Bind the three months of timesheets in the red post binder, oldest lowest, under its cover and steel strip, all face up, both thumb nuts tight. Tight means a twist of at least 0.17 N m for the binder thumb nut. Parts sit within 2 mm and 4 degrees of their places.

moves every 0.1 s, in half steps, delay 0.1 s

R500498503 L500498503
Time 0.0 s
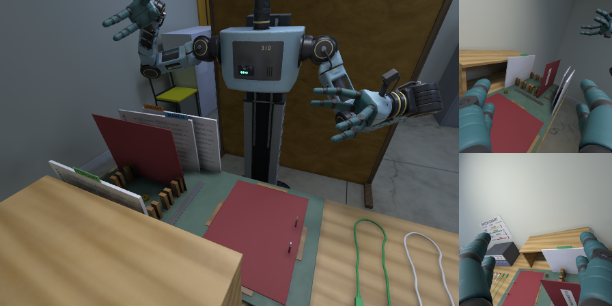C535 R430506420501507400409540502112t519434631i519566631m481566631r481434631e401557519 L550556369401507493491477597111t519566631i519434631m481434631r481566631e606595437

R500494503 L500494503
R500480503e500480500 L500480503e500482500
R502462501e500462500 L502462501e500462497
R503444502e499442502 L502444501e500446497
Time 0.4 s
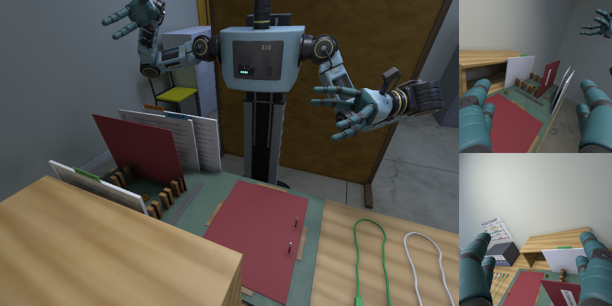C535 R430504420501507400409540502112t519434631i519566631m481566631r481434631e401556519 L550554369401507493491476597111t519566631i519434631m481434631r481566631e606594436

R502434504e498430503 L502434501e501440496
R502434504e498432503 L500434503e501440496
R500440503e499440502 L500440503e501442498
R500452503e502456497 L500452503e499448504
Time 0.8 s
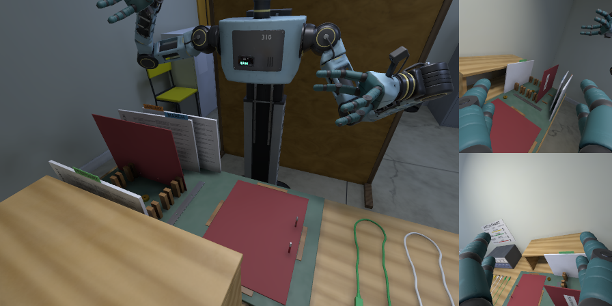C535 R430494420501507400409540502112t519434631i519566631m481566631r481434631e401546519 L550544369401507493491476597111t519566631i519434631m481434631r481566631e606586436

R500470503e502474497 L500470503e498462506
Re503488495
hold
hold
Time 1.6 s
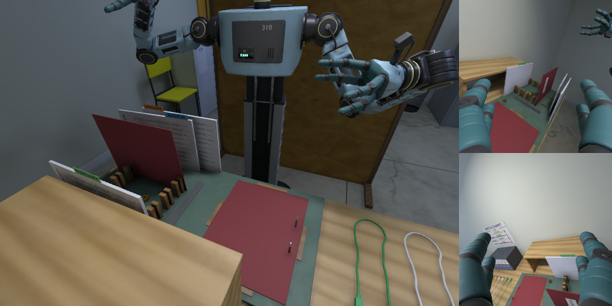C535 R430489420501507400409541502112t519434631i519566631m481566631r481434631e402541518 L550539369401507493491477597111t519566631i519434631m481434631r481566631e606579436

R510498493 B521535497
B526544496
B529549495
R503498500 B530550495
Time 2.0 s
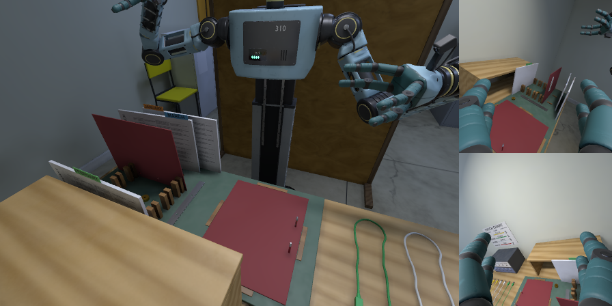C535 R442489406500507400409540503112t519434631i519566631m481566631r481434631e412540508 L561540354400507494492476597111t519566631i519434631m481434631r481566631e616578423

B527546496
B522538497
B516528497
B509515498
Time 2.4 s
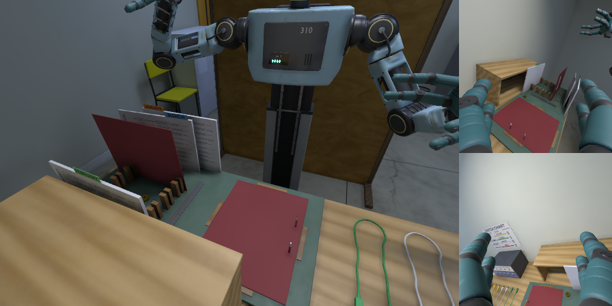C535 R456489390499507400409540504112t519434631i519566631m481566631r481434631e427541491 L574540337400507495493476597111t519566631i519434631m481434631r481566631e630579405

hold
hold
hold
hold
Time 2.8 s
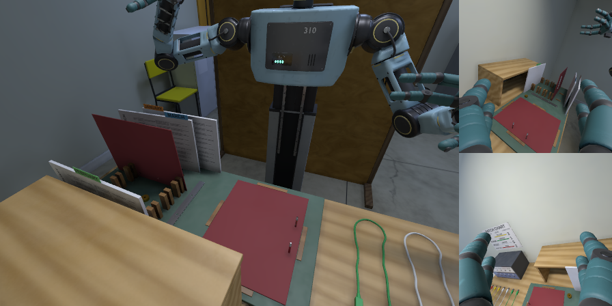C535 R456489389498507400409541504112t519434631i519566631m481566631r481434631e430542488 L574539336400507495494477597111t519566631i519434631m481434631r481566631e632579401

hold
hold
hold
hold
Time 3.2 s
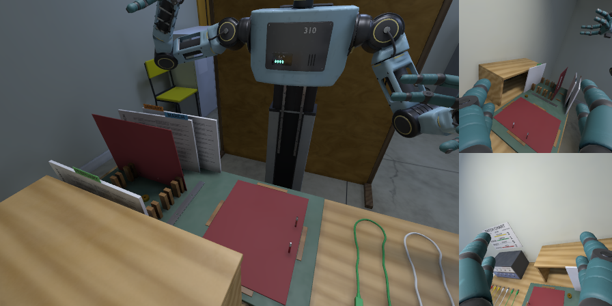C535 R457489388498507400409540504112t519434631i519566631m481566631r481434631e430541488 L575540335400507495494476597111t519566631i519434631m481434631r481566631e632579401

R503512507505496506500t500506500i500494500m500494500r500506500 L499506512509504501500t500494500i500506500m500506500r500494500
R508526506512490514500t500512500i500488500m500488500r500512500 L499518519520508502500t500488500i500512500m500512500r500488500
R517552507526478526500t500512500 L499534532539514504500t500488500i500512500m500512500r500488500
R522574511538470537500t500511500i500489500m500489500r500511500 L497548545556520504500t500489500i500511500m500511500r500489500
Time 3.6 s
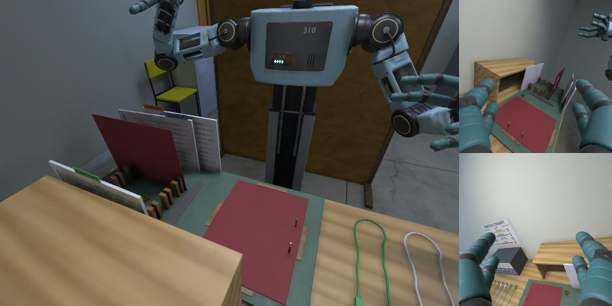C535 R457492389501511401407536503099t519443631i519558632m481558632r481442632e430542488 L574541337400507498496470595099t519557631i519442631m481442631r481558631e632579402

R526590516546460545500t500511500i500489500m500489500r500511500 L494560557570526506500t500489500i500511500m500511500r500489500
R526598519550454551500t500511500i500489500m500489500r500511500 L493568564579530507500t500489500i500511500m500511500r500489500
R525602523552450552500t500511500i500489500m500489500r500510500 L494570567583530508500t500489500i500511500m500511500r500489500
R526606526553448550500t500511500i500490500m500490500r500510500 L497572566584530506500t500489500i500511500m500511500r500489500
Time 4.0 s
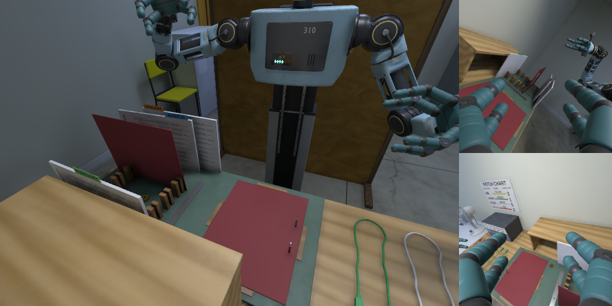C535 R461507391516537408402513489073t519456631i519546632m481546632r481454632e430542489 L573551346401501513510437577073t519544631i519454631m481454631r481546631e633582407

R525608527552444547500t500511500i500489500m500489500r500511500 L495572568584530506500t500489500i500511500m500511500r500489500
R524610532552442544500t500512500i500489500m500489500r500511500 L495572568584530506500t500489500i500511500m500511500r500489500
R520612537549438542500t500512500i500489500m500489500r500511500 L495570568585528505500t500495500i500510500m500510500r500490500
R518616540548436539500t500506499i500488499m500488499r500512499 L495570568585528505500t500496500i500505500m500505500r500495500
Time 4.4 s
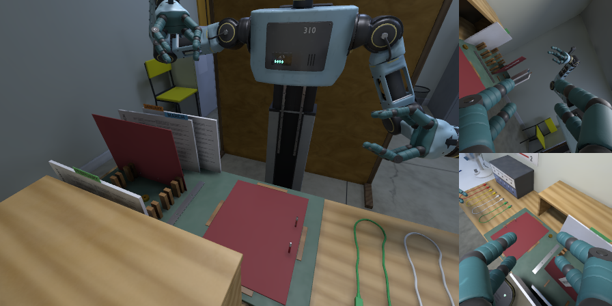C535 R465525395527566430409495460047t519470632i519534632m481534632r481466632e429536491 L573562357404488527522409537048t519531631i519467632m481467632r481533631e634585415

R516620543543432536500t500505499i500494499m500494499r500506499 L497570569585526505500t500496499i500505499m500505499r500495499
R513622547541432532500t500502500i500494500m500494500r500506500 L497570569585526505500t500488497i500515496m500515496r500485496
R511620550537432527500t500504499i500495499m500495499r500505499 L497570569585524505500t500499500i500502500m500502500r500498500e495512565
R512614548534436524500t500512497i500482495m500482495r500518495 L498570568585524505500t500503501
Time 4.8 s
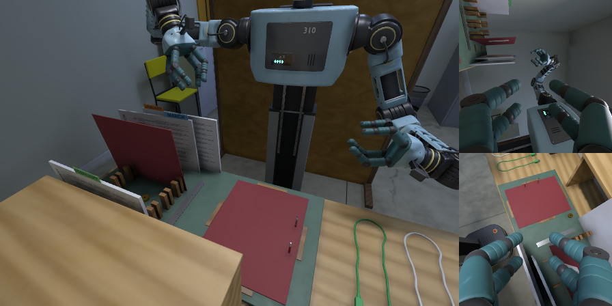C535 R468546402532586460431492428032t519476631i519525631m481525631r481475631e429522494 L572573368409472530526404487029t519523630i519477630m481477630r481523630e634587425

R511592540527446517500t500500501i500499500m500499500r500501500 L497570569585524505500
R509566529521460512500t500497501 L500570569585524505500
R504538518513476507500 L499570570585522505500i500498500m500498500
R503518510505488503500 L499570570586522503500r500501500
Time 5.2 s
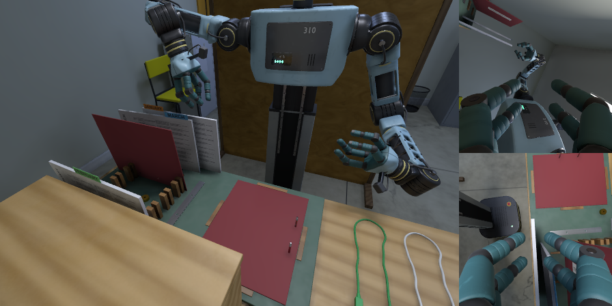C535 R470560409532593483455499411026t519479631i519520630m481520630r481479630e431507492 L572584378414456524523423441038t519528631i519473631m481473631r481527631e634588436

Rt500499500 L498568572586520503500
L499568570585520502500
L499566570582520502500
L501562564578520501500
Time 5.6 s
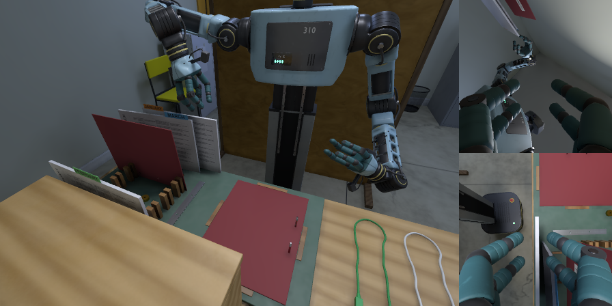C535 R470562410531594485458500409029t519477631i519522631m481522631r481477631e432505491 L571595389416446509515460410040t519528631i519472631m481472631r481528631e635587447

L502550553565516502500
L501538540548512502500
L501522526529506501500
hold
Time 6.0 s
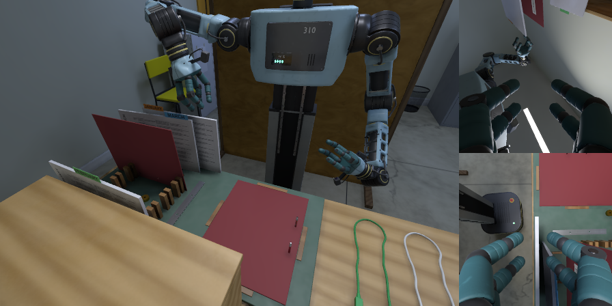C535 R470562409531594485458500409029t519477631i519523631m481523631r481477631e432505491 L571603397417444497507494400040t519528631i519472631m481472631r481528631e635585454

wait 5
R503498502
hold
hold
hold
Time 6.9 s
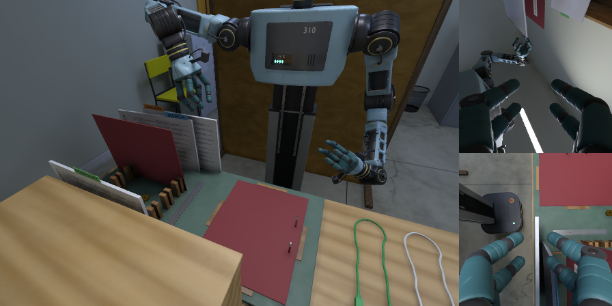C535 R470562410531594485458500409029t519477631i519523631m481523631r481477631e432505491 L572604398417445495507498400040t519528631i519472631m481472631r481528631e636584455

R503508500
R506518499
R508534496502498501500
R512544494
R516550492
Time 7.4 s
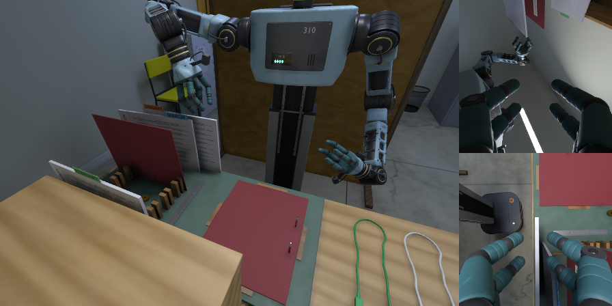C535 R470564409531594486458500409029t519477631i519523631m481523631r481477631e431505490 L572604398417445496507498400040t519528631i519472631m481472631r481528631e636584455

R517550493
R518550496
R518544496
R515536496
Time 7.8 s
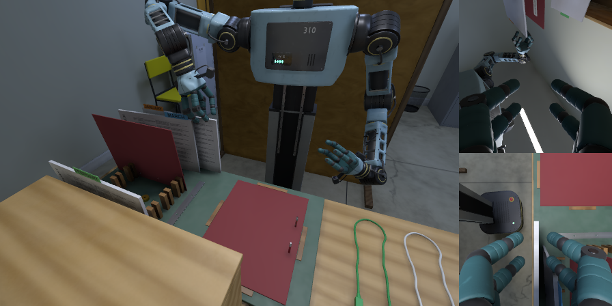C535 R473573408531594487459501409029t519477631i519523631m481523631r481477631e432502485 L572604398417445495507498400040t519528631i519472631m481472631r481528631e636584455

R510526497
R506516499
hold
hold
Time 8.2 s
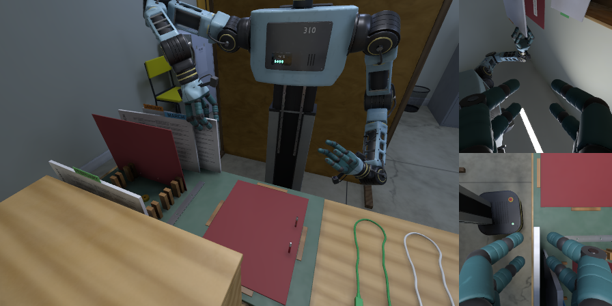C535 R474578407531594487459501409029t519477631i519523631m481523631r481477631e432501482 L572604398417445495507498400040t519528631i519472631m481472631r481528631e636584455

Rt500505500i500495500m500495500r500505500
hold
Rt500505500i500495500m500495500r500505500
R502498501t500505500i500495500m500495500r500505500
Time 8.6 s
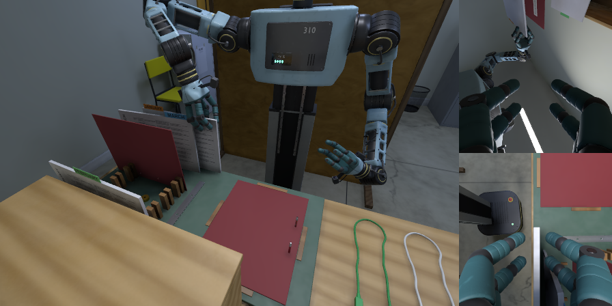C535 R474578407531594486459500409023t519481631i519520631m481520631r481480631e432501482 L572604398417445495507498400040t519528631i519472631m481472631r481528631e636584455

Rt500505500i500495500m500495500r500505500
Rt500505500i500495500m500495500r500505500
Rt500505500i500495500m500495500r500505500
Rt500505500i500495500m500495500r500505500
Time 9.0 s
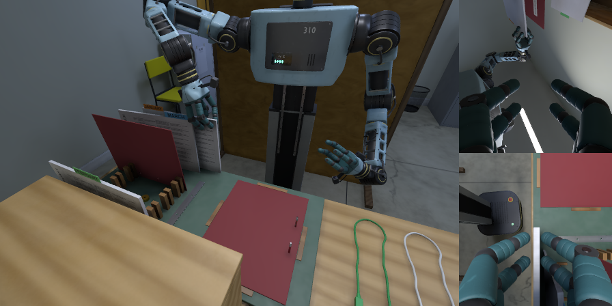C535 R474578407531594486459500409012t519486631i519514631m481514631r481485631e432501482 L572604398417445495507498400040t519528631i519472631m481472631r481528631e636584455

Rt500505500i500495500m500495500r500505500
Rt500505500i500495500m500495500r500505500
Rt500501500i500499500m500499500r500501500
Rt500511494i500483491m500483491r500516492
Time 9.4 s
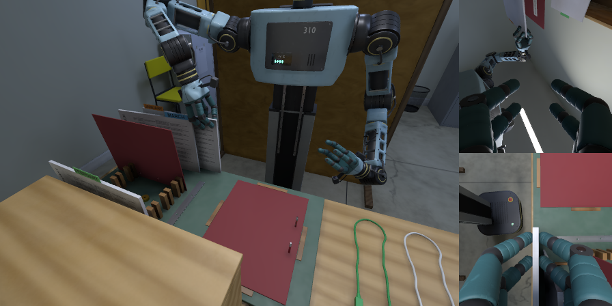C535 R474578407531594486459500409004t519491632i519511632m481511632r481490632e432501482 L572604398417445496507498400040t519528631i519472631m481472631r481528631e636584455

Rt500521487i500468479m500468479r500531480
Rt500528481i500460468m500460468r500539469
hold
Rt500526483
hold
R503494502 L498498503499502502500
R504488501 L488496503499502504500
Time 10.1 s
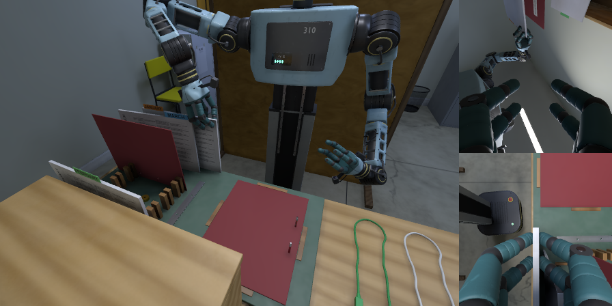C535 R474578407531594486459500409000t519493630i519509631m481509631r481492630e432501482 L572604398417445495507498400040t519528631i519472631m481472631r481528631e636584455

R514476500 L471492506500504510500
R528460498 L453488508502504514500
R549442493498500499500 L437484512503506520500
R569428490500498497500 L426482514505508523500
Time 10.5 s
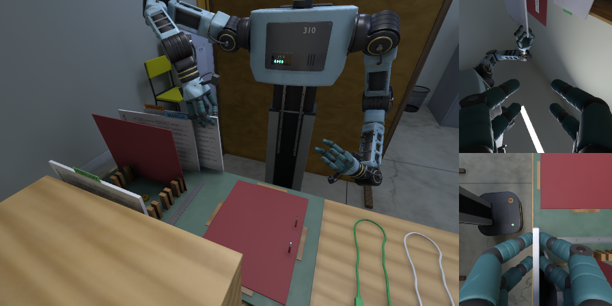C535 R476575407531594486459500409000t519493630i519509630m481509631r481492630e432500482 L568603399419441497505498400040t519528631i519472631m481472631r481528631e633586455

R587414491500496490500 L422480513504508525500
R602406492500492480500 L419482513504508525500
R613398497501488468500 L418482515504508525500
R620392500500486458500 L418482518505510523500
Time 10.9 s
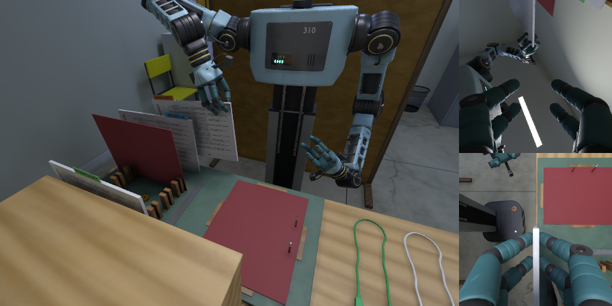C535 R488563405536592486460502408000t519493630i519509630m481509631r481492630e435494479 L555600401428431498501502400040t519528631i519472631m481472631r481528631e624590453

R624388502499482453500 L420482519505510523500
R625386501497480449500 L422484516505510523500
R618390496494476447500 L432488515505508521500
R607398491491472447500 L447490512504506515500
